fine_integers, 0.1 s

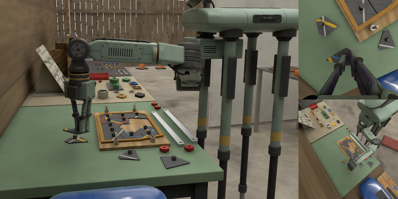R 697 350 94, 1 1 -100, -84 55 0, 12. Base. Camera 691 1445 428, -19 -96 -22, -98 20 0
69661,35049,9406,-14878,27549,55,1184,0,0,0

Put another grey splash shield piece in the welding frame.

66472,32018,9276,-9265,30023,25,19,0,-21,-1
